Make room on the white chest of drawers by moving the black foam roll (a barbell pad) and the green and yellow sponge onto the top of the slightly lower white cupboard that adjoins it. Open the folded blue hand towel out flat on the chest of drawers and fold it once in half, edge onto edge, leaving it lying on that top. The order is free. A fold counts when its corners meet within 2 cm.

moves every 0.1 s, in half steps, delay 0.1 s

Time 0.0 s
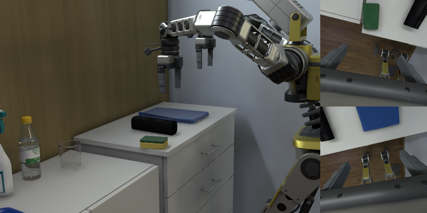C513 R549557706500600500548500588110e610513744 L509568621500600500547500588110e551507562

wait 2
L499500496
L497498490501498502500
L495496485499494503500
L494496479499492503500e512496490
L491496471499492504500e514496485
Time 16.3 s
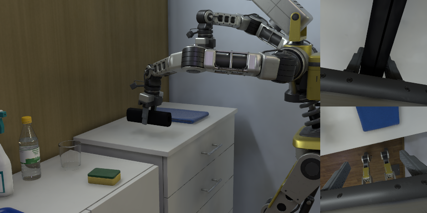C513 R549557706500600500548500588110e610512744 L486610664485598509555500584042e529538599

R479528519500530500500 L464502423
R475536522500536500500 L458504404500500500506e506500437
R476536524500538500500 L457504402
R476534524500538500500 L458502404500500500506
R474534525500538500500 L458504404
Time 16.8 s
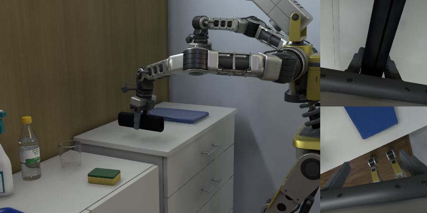C513 R544564711500600500569500573110e608515744 L477610645485598509555500584040e530538587

R474536525500536500500 L458504404
R476534524500536500500 L458502404498498501506e507506469
R476534524500536500500 L458506404e507506475
R474534525501536502500 L458512406e506514479
R476534524501538502500 L465530421e503520491
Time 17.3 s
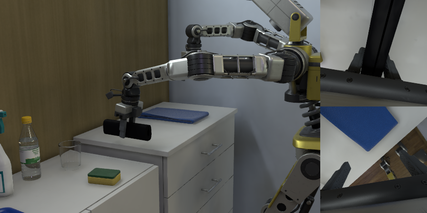C513 R537574718501600500590500544110e605520743 L465611619485598509554501584038e532541576

R476534524500538500500 L473544439
R476534524500536500500 L482566464
R474536523500536500500 L490580480500500500506
R474534525500538500500 L495574491
R476534524500536500500 L499558496501500502540
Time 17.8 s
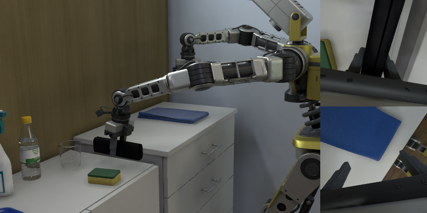C513 R531583724500600500600500510110e600525741 L459626604486599509554500584038e532550577

R476534524501536502500 L500530500501500502540
R476534524503538501500 L500506500500500500540
R476534524500538500500 L500498500500500500518
R475534522500536500500 L500498500
R474534525500536500500
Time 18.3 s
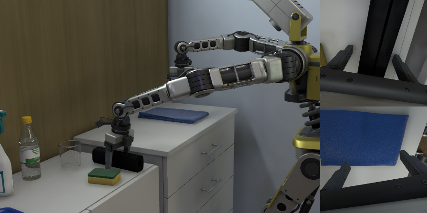C513 R524593731500600500597500474110e595532737 L458633604485598509554500584088e532555579

R475532522500534500500
R487520512501520502500
R497506503503506501500
hold
R498498501500500500500
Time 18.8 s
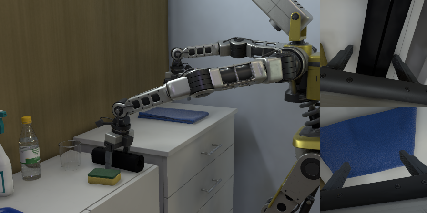C513 R519599735500600500588500453110e591538732 L458633604485598509554500584088e532555579

hold
hold
R501532502
R501564502
R501572502
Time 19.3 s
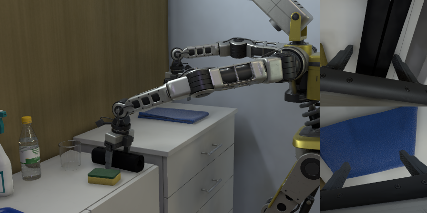C513 R519601735500600500588500453110e591540732 L458633604485598509554500584088e532555579

R501562502
R501554502
R500546500500502500500
R499526496500516500500
R497508490500530500500
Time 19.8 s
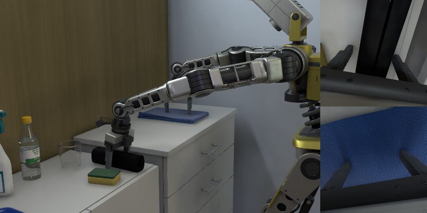C513 R520618736500600500588500452110e590549730 L458633604485598509554500584088e532555579

R498504486500538500500
R499504482500540500500 L500496500
R500502479500540500500 L504472499
R501504477500540500500 L507442496
R502502474500540500500 L509430495
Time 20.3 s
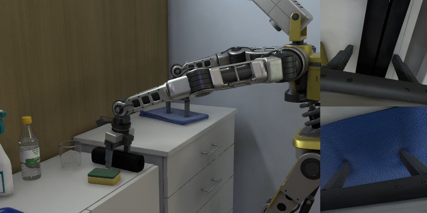C513 R519619733500600500570500429110e590549730 L459632604485598509554500584088e532553578

R503502470499538498500 L507432496e505456475
R503504468499538498500 L504432499e507460483
R502504466500540500500 L504434501499500498497
R503502463500540500500 L511444507
R505502463498540501500 L519452515500500500494
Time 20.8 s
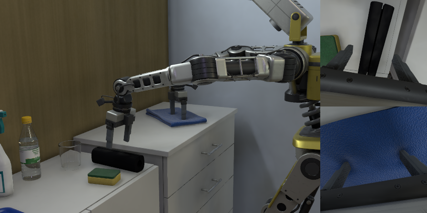C513 R519619725500600500537500407110e589547729 L461612603485598509554501584088e534543571

R507504460498540501500 L529460525500498500500
R506502458500538500500 L537464531499498498494
R505502455499538498500 L545468536499498498500
R507504454499540498500e493486485 L550472541499498498495e512480484
R511504453500540500500 L553476542499498498500e509480489
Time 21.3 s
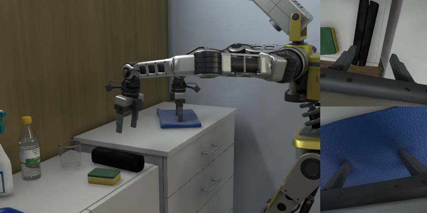C513 R520619714500600500501500400110e589545728 L469600610485599508553501585076e537538566

R510502451500538500500 L553480542499498498494e505484494
R509502449497538499500 L553482542499496498500
R511502446497540499500 L553482542499496498495
R513504446500540500500 L553480542
R511498448500536500500 L554482546499498498500
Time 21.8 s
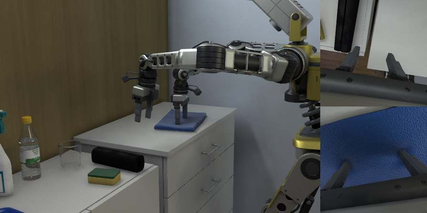C513 R522619701500600500465500406110e587541724 L484595621486599507551501586060e539533563

R510468472499524498500 L551492564
R508440500499514498500 L548502581e483480545
R515442535500520500500 L546508588501500497500
R522462558498530501500 L546506588501498497497
R526478570498534501500 L548508588
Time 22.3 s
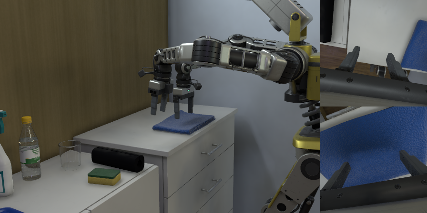C513 R526609698500600500444500417110e589533726 L498593640487599507550501587060e536529572

R526484571499536498500 L549508590
R526484571499536498500 L548506588500500500500e486488578
R524484572500536500500 L546506588e491488578
R524484572500536500500 L546506588e493496580
R526484571502536499500 L546506588499500498497e498498582
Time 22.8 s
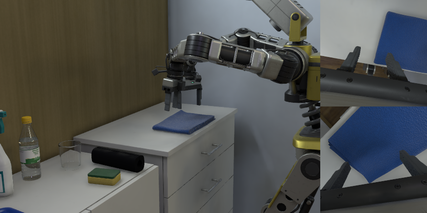C513 R532604715500600499421500438110e598527739 L510595662488599506549501587057e532527591

R526484571502534499500 L546506586499498498500e503498585
R526484571499534498500 L548506588e507504584
R527484573499536498500 L548506588e513504582
R526484571500536500500 L546508586e518508585
R526486571500536500500 L546508588e524510585
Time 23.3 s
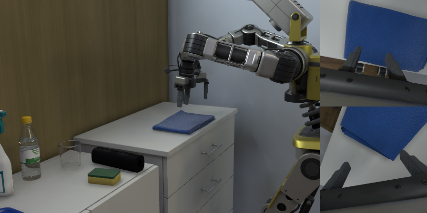C513 R540599737500600500404500472110e608524749 L524597688488599505548501588054e533527615

R524486572500536500500e534506529 L546506588502498499496e531512587
R525484574502536499500 L549510590e537516587
R526484571500534500500 L549514590e544522587
R526484571500534500500 L545520584500500500500e549528583
R526486571500536500500e528514523 L541528579e553534578
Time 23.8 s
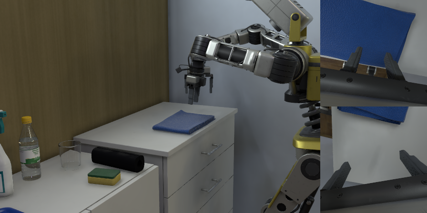C513 R547595757500600500400500505110e618524756 L537599713489599505547500588050e542532639

R526486571500536500500 L541536577e561540575
R527486573499536498500 L537538572e567542567
R524482572502536499500 L522526543
R524486564502532499500 L507510515
R514490540500520500500
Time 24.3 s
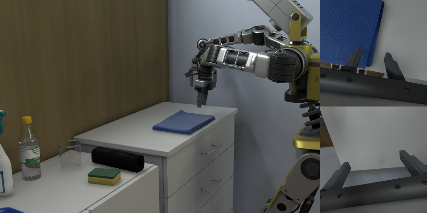C513 R554591777500600500408500539110e624526760 L548607731489599505547501588050e558541657

hold
R501500502
hold
hold
hold
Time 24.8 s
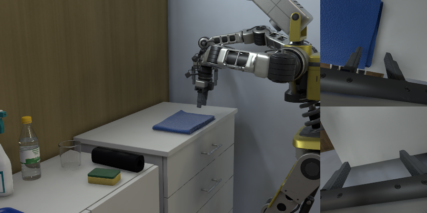C513 R556590782500600499412500547110e625526761 L548608732489599505547500588050e558542658

L496524493
L492548488
L493554490
L496542495500502500488
L498524494
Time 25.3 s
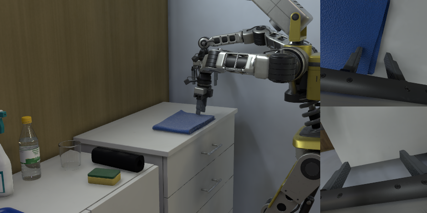C513 R556590782500600500412500547110e625526761 L546617730489599505547501588049e557546656

L495508489500500500487
L494502487
L494500487500500500490
L494500487500500500490
L492500488500500500492
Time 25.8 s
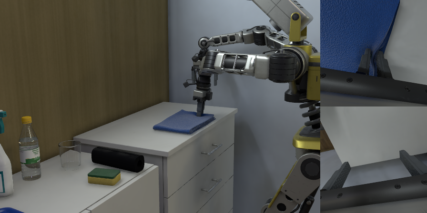C513 R556590782500600500412500547110e625526761 L545618727489599505548501588015e554546654

L492500488500500500493
L493502490
L496502493
L499496496
L495474491
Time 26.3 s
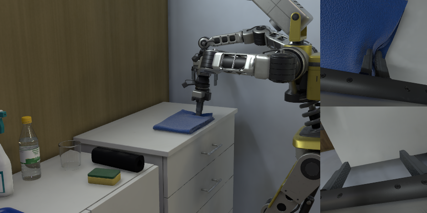C513 R556590782500600500412500547110e625526761 L543618724489599506548500588008e551546652

L490448482502500499500e480458475
L485428473503500497500e472446463
L482422468503500497500e470450457
L489448478e482466470
L498484492
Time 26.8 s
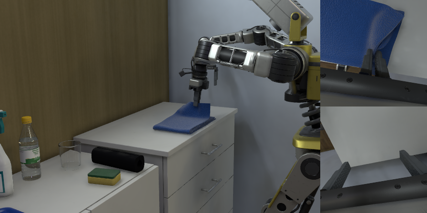C513 R556590782500600500412500547110e625526761 L540604719490599508548498588008e545535644

L500500500
hold
hold
hold
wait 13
L490470480504500499500
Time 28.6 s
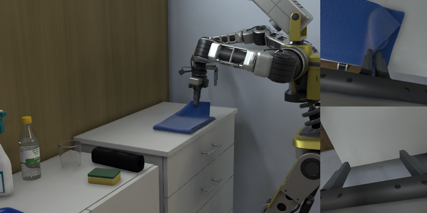C513 R556590782500600500412500547110e625526761 L540602718490599508548498588008e545534643

R498502494 L477438459506500498500
R490512459 L471428446507500496500
R481526424 L470434442507500496500
R477532411 L466438437507500496500e476464424
R478532408 L465444433507500496500
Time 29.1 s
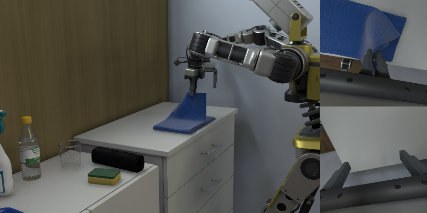C513 R554593774500600500412500547110e624526760 L534588707492599513548492588008e538526628

R478532408 L464450430506500494500
R475532407 L461454428506500494500
R475532407500502500500 L460460424507500496500
R478532408 L459464421509500495500
R478536408 L456472419509500495500e498502411
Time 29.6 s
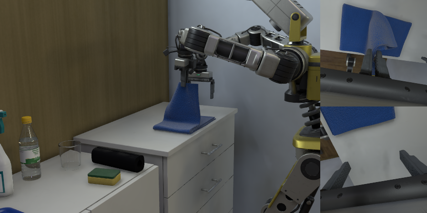C513 R548602748500600500412500547110e616526756 L524574688497598520547484587008e533522605

R474540410 L456478419509500495500e503506415
R472548423 L456486419508500493500e505514421
R473554439 L456490419508500493500e508520424
R482556462 L456498419509500495500e511522427
R493552485 L459504421509500495500e513526433
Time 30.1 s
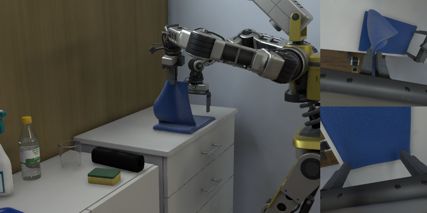C513 R540614726500600500412500548110e604531747 L512569666502596529546473585008e534525582

R506530513 L473508446507500496500e511518455
R517510535 L486512475505500496500
R525504547 L493514492505500496500
R527502548 L496516493505498496500
R527502546 L495520489506498498500
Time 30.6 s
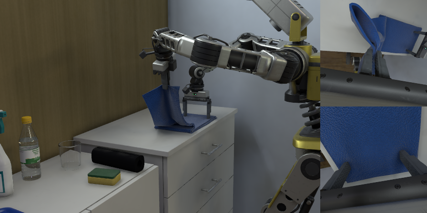C513 R542620730500600500412500548110e605534749 L505571653505593536545466583008e536530571

R526504549 L495522489506500498500
R526504549 L495524491505500496500
R527504548e534508527 L494528494507500496500
R527504548e534514527 L496530495505500496500
R524504545e530510522 L496530495505500496500
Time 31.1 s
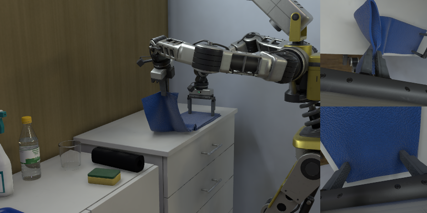C513 R549620742499600500412500548110e613534756 L504578651508591541543460581008e537534567

R515504529e518500511 L499518496
Re505498503 L497506499
hold
L501500502
hold
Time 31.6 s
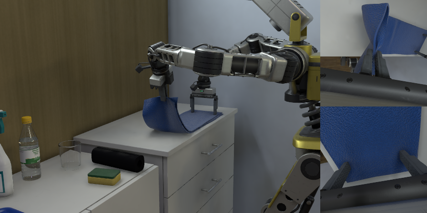C513 R552620748500600500412500548110e617535759 L503582650509590543543457580008e537536566

R503502501
hold
hold
hold
hold
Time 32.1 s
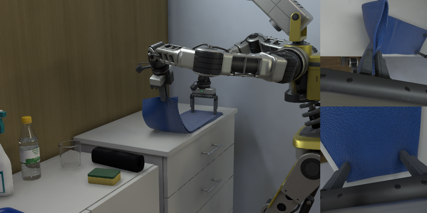C513 R552620748500600500412500548110e617535759 L503582650509590543543457580008e537536566

hold
hold
hold
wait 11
L491516484502500499500
L482530468504500499500
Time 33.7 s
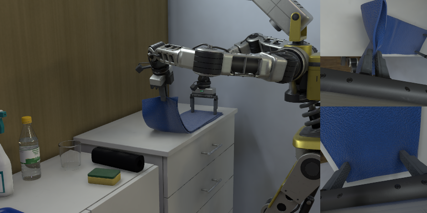C513 R552620748500600500412500548110e617535759 L503582650509590543543457580008e537536566

L479536460506500498500
L480538462506500498500
L476556455
L471574446501500497500
L472584450
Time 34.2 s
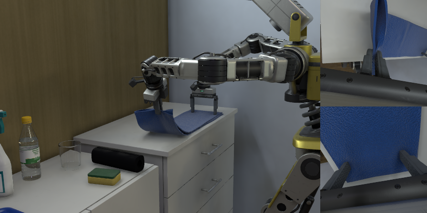C513 R552620748500600500412500548110e617535759 L497595638511588546542454578008e539542560

L477582459e501520496
L485570471
L489554478499500503527
L491528484
L491506486500500500500
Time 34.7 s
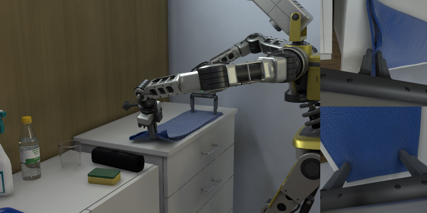C513 R552620748500600500412500548110e617535759 L492613629511588546542454578025e540548559

L495496491
hold
hold
hold
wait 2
L504486499496512508500
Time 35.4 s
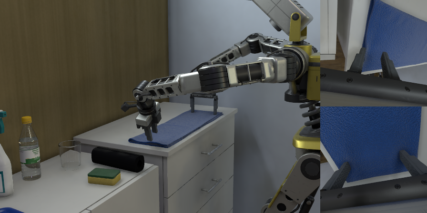C513 R552620748500600500412500548110e617535759 L491613627511588546542453578035e540548558

L508474498494526514500
L507472496493532517500
L508478498493532517500
L508482500493532517500
L510488499492532515500
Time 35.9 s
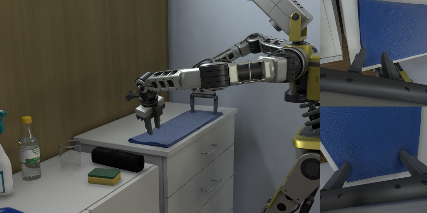C513 R552620748500600500412500548110e617535759 L493607627509592539566465567035e541546558

L512492498492532515500
L514494498492532515503
L518498497491532513500
L518502499491532511500e502492499
L518504499491534511500e500492500
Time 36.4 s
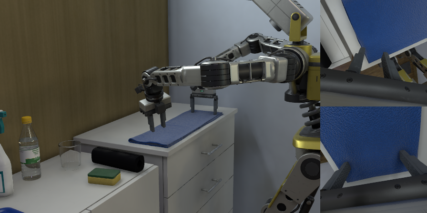C513 R552620748500600500412500548110e617535759 L496605626507595530586479547038e541545557

L516504499493534511500e499494503
L516504499493534511500
L516504499491534511503
L516504499490532509500
L516504499490532507500
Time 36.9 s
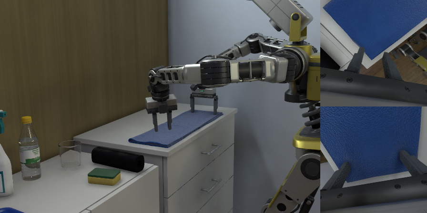C513 R552620748500600500412500548110e617535759 L501607625505598521598492518041e541544557

L516504499490534507500
R503498501500500500497 L515506500492534507500
R510470497 L517506501492534507500
R520442490500498500490 L516504499489534505503
R540446473500498500470 L516502499489534505500
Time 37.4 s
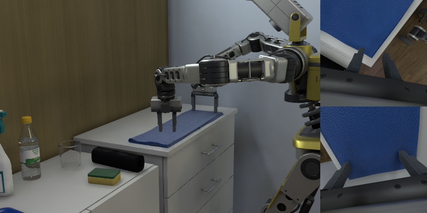C513 R553616747500600500412500548097e618534759 L506608625502600510599499484042e541543558

R560470458499500498460 L516504499491536505500
R573488452499500498468 L516506499490536503500
R571494453 L515506500490532503500e495490510
R545498469 L508502500492518502500e496490508
R515500489
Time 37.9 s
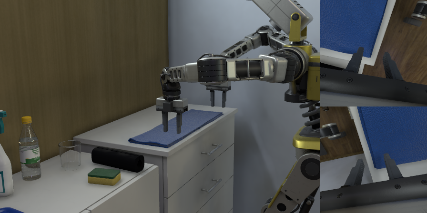C513 R570610736500600500412500547045e630526763 L510609625500600500589500454044e540543560

hold
L500500500
R499504503 L500504500
R492524509 L497526509
R488544514e489532505 L493548517
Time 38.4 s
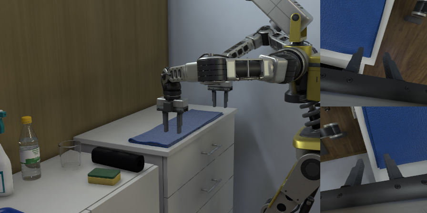C513 R571610736500600500412500547045e631526763 L510609625500600499588500453044e539542560

R491548511e489536505 L493552513
R495540506500500500489e490528503 L495542506500500500490
R494522502 L495524504
R490508503501500502488 L491508505502500499483
R487502506 L489502505
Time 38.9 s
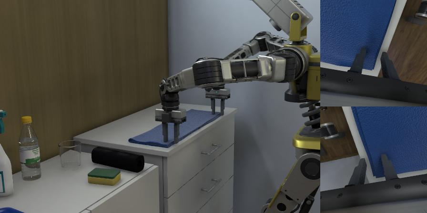C513 R568620738501600500412501547034e628533764 L509620628500600499589500453034e537545565

R487500506500500500490 L489500505500500500490
R489500505 L489500505
R490502507500500500494 L489500505500500500494
R490502507500500500494 L489500505500500500494
R489500505 L489500505
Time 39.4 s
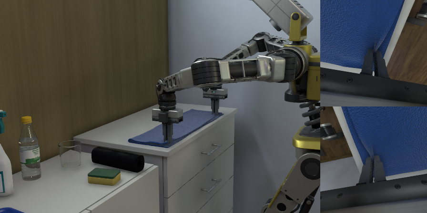C513 R565620740500600500412500547005e626534763 L506620629500600500589500453006e536546567

L493502504
R496496501 L497496503501500502500
R493474504501500502500 L491472505501500504490
R484446509504500505500 L483446507502500506500
R471426515505500509500 L473426515502500508500
